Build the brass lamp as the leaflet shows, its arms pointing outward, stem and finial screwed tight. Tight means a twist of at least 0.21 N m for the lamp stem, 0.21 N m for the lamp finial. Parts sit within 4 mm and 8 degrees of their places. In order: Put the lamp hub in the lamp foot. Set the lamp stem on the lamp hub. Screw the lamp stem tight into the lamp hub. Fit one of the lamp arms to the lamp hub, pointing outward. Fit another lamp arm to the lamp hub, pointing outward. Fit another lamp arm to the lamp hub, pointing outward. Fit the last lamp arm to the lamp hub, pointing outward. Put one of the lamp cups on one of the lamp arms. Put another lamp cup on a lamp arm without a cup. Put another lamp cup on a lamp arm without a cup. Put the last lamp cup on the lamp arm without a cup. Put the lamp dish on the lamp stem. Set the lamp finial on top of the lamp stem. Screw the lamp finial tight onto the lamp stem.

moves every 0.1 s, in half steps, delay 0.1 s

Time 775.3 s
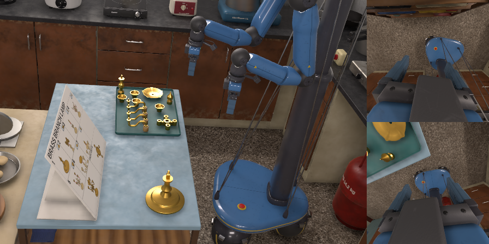C534 R541747727500600500512500599094e612709758 L581747653500600500512500599094e656711671

hold
B502501502
B507502506
B515504512
B522506518
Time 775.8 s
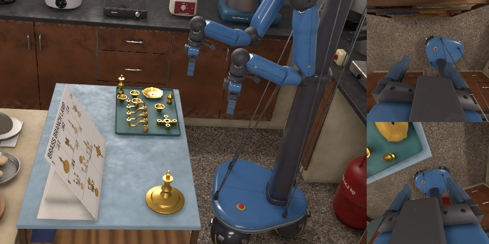C534 R539747726500600500510500599094e610709758 L581747652500600500510500599094e655711671

B527509522
B531510526
B535511529
B536511530
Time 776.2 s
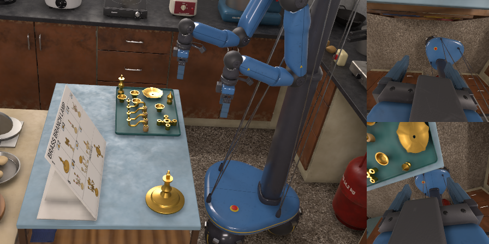C534 R525747714500600500503500600094e596709752 L572747644500600500503500600094e646711668

B535511529
B533511528
B530510525
B525508521
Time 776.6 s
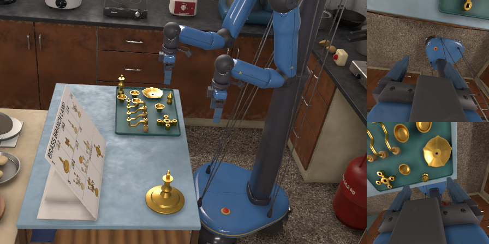C534 R510747700500600500494500600094e577709743 L563747633500600500494500600094e634711664

B519505516
B513504511
hold
hold
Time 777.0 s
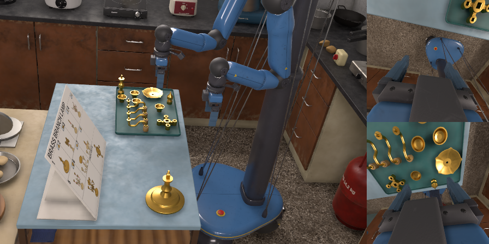C534 R503747691500600500490500599094e566709738 L558747627500600500490500599094e628711662

hold
hold
hold
hold
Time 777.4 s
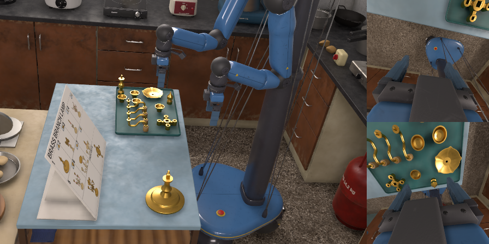C534 R504747692500600500490500599094e566709737 L559747628500600500490500599094e628711662

hold
hold
hold
R501494527499494507500 L489502509499500502500
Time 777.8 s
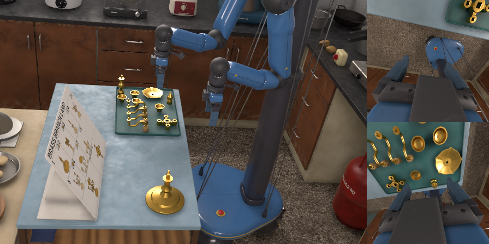C534 R503747692500600500490500599094e566709737 L559747628500600500490500599094e628711661

R499488557498488514500 L473508516
R498484582496482520500 L462512523500498503500
R498480598495478525500 L454512526
R498480607493476526500 L450514531
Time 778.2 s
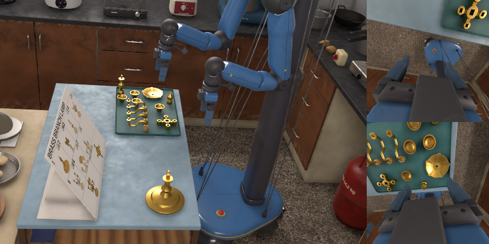C534 R503744705488599497479501598094e573712744 L553749631499600500489500599094e626711658

R498478607493476526500 L446516533500498500500
R498478607492476528500 L444518534
R497478605491476526500 L443518536501498498500
R498476604489476525500 L442518534
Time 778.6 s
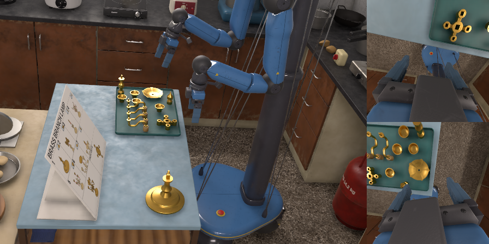C534 R503739729470594486461501592094e590715756 L541753639499600499488501599094e619713652

R500476605489478525500 L442518534502498501500
R501478603489478525500 L442518534502498501500
R499476602486476525500 L444518534500498500500
R499476602485476524500 L447520531500498500500
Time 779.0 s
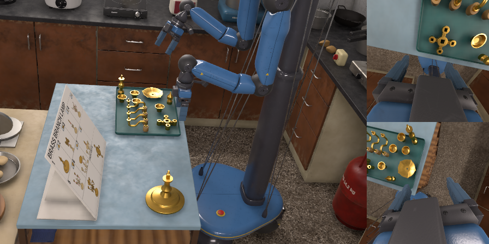C534 R503734752457585471445500583094e601714756 L527757646500600500486500599094e607715650

R499476602485478521500 L452522528
R500478598483478520500 L462522523500498500500
R501478591483478517500 L470522519
R501482572487482512500 L478522513
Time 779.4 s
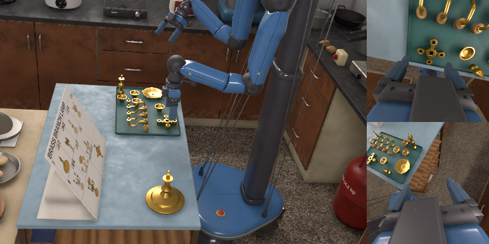C534 R503729774450572452431500573094e594715756 L518763652500600499485501599094e598715650

R501488551492488509500 L488522508502500501500
R502494525 L495514503
hold
R501498498500500500500
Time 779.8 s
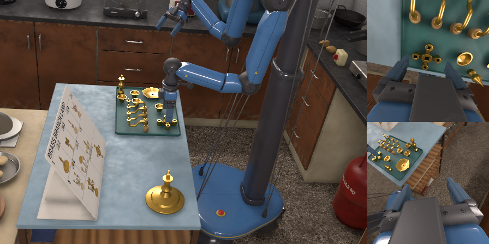C534 R503726784450567445426500567094e586714763 L515766654500600500484500599094e595714650

hold
hold
hold
hold
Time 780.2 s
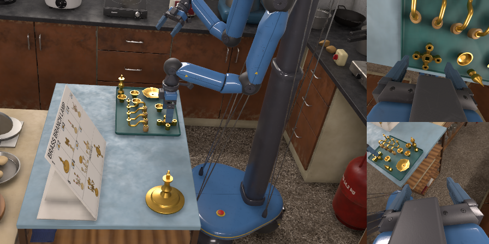C534 R504726783450567445426500567094e586714763 L515766654500600500484500599094e595714650

L503514500
L504530498
L504536498
L501536498
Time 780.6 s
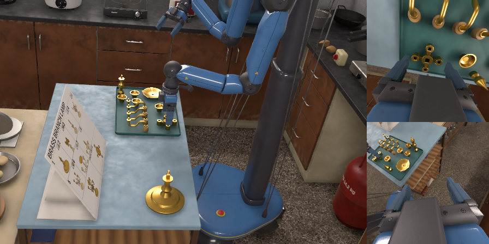C534 R504726783450567445426500567094e586714763 L516771654500600500484500599094e596714650

L500532500
L500526500
L500514500500500500500
L500504500
